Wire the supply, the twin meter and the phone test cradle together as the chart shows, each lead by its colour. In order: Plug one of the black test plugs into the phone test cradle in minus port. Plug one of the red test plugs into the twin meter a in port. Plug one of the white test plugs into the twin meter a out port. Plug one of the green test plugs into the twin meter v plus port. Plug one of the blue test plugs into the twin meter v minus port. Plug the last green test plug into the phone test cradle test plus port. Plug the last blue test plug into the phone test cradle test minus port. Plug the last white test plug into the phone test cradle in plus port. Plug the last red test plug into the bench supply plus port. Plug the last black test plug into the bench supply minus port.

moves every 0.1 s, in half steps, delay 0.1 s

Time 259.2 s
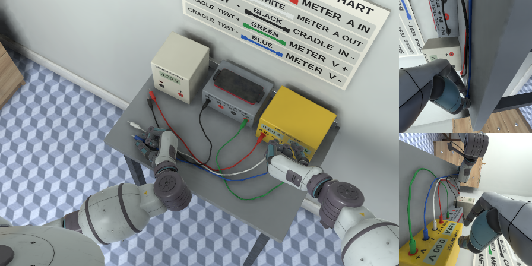C565 R559783370511550586401495516016t521533653i523583655m508555593e607701225 L459818388425550544454509411000t520455653i524429656m509446581e382808303

Lt501496499i500505498m500499501
L500500500t501495499m500500503
Lm500500504
hold
hold
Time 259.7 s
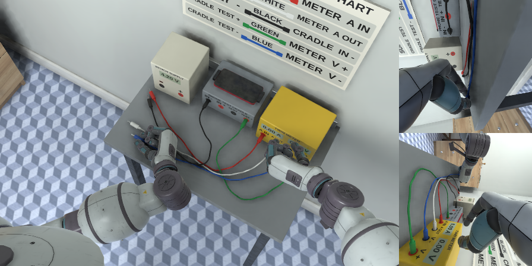C565 R559783370511550586401495516016t521533653i523583655m508555593e607701225 L459817388425550544454509411000t520456654i524429655m509445583e382808303

Lt501494498i501506498m500500501
L502500498t501493498i501507498
L507490493498506500500m500500499
L513478487498510502500m500500498
L517472484498512502500
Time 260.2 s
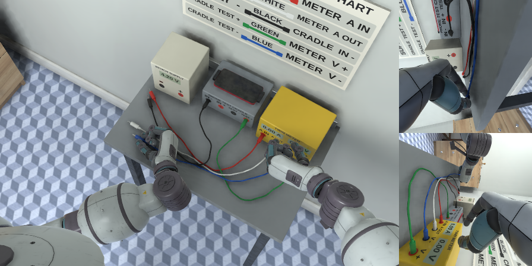C565 R559783370511550586401495516016t521533653i523583655m508555593e607701225 L461814386426550546451508413000t521455653i524429655m509445583e382808303

L518474482496514502500
L519476484496514502500m500500499
L519478484496514502500
L521482484498514500500
L521484486498518500500
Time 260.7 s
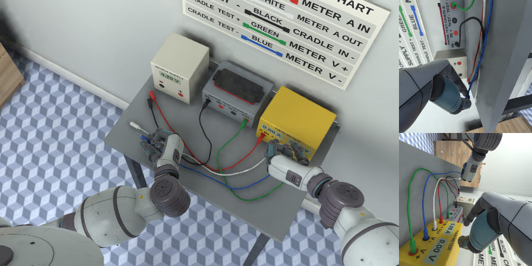C565 R559783370511550586401495516016t521533653i523583655m508555593e607701225 L466808382432550554440505420000t521455653i524429655m509445582e381808304

L521486486500520500500e481494512
L521484486500520500500t500492498i501508498
L523484484500522500500t500493498i501507498
L523484486500524500500
L523486486500526500500t501493498i501508498
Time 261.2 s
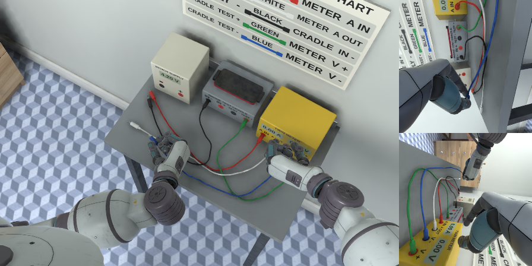C565 R559783370511550586401495516016t521533653i523583655m508555593e607701225 L473804379444550567425505434000t520455653i524429656m509445582e376807306

L523486486500526500500t501491497i501509497m500500499
L525488486500526500500i502510497m500499498
L525490488498528498500t502489497i502512497m500499498
L525490489498528498500t502488496i502512496m500499498e467484529
L525492489500530500500t502487496i502513495
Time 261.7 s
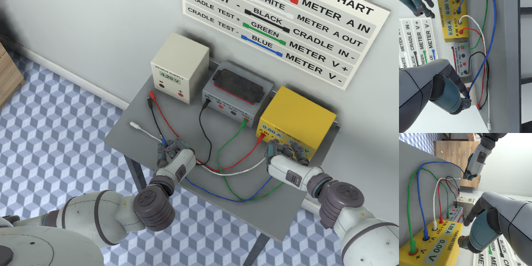C565 R559783369511550586401495516016t521533653i523583655m508555593e607701225 L480800376462550578411505454000t520455653i524429656m509444580e369804311

L525494489500530500500
L525498488500530500500i502513496
L525498491500530498500
L530500497498532498500
L532502503498532500500
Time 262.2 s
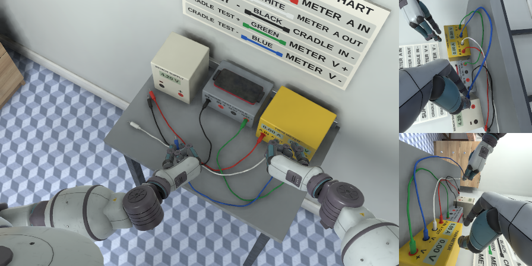C565 R559783369511550586401495516016t521533653i523583655m508555593e607701225 L489799373485550585402505480000t520454653i524429656m509444579e361799319

L535504507500532500500
L535506513500530498500
L536506515498530498500
L536508517498530498500
L536510521498530500500
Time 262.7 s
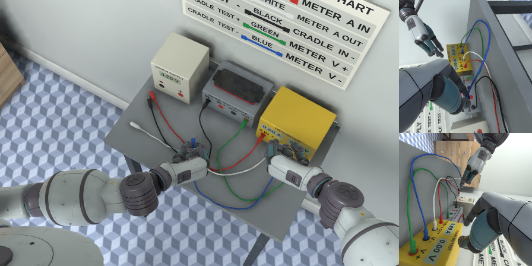C565 R559783369511550586401495516016t521533653i523583655m508555593e607701225 L499801376509550586400505508000t520454653i524429656m509444579e357792331

L536508523498530500500
L533506525500528500500
L531508525500526498500e494458559
L531510525498522498500
L529512527498520500500
